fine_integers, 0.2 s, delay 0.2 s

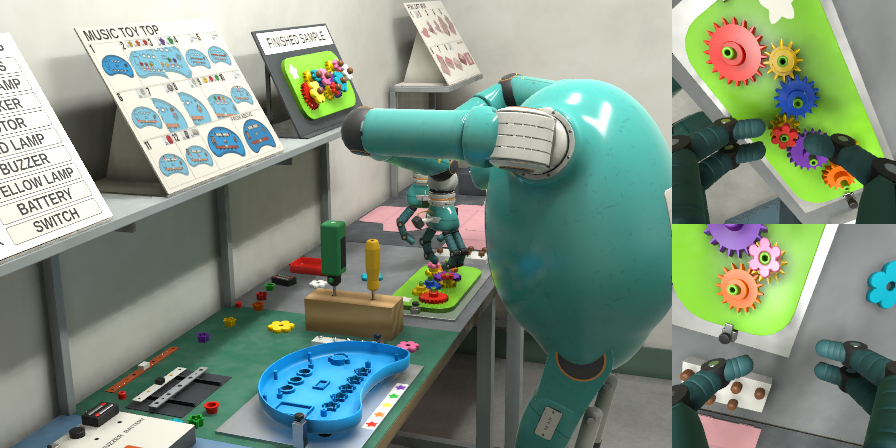R 389 -243 77, -1 -1 -100, 91 42 -1, 54, tips 0 -36 133, 12 35 136, -12 35 135. L 288 -86 68, 0 0 -100, 87 -50 0, 32, tips 0 25 129, 12 -23 131, -12 -23 131. Base. Camera -389 1736 677, 45 -86 -25, -89 -45 -3
38880,-24340,7687,-16854,-26492,111,5392,0,-3581,13293,1152,3542,13566,-1151,3499,13549,28835,-8638,6780,-27218,-15682,-1,3153,0,2529,12897,1151,-2344,13073,-1151,-2324,13091,0,0,0

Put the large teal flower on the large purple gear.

46663,-15445,4666,-16061,-26980,29,5515,0,-3680,13422,1151,3575,13573,-1152,3532,13556,30824,31,14847,-27317,-15451,55,3283,0,2530,12905,1152,-2349,13068,-1151,-2357,13084,12,9,0
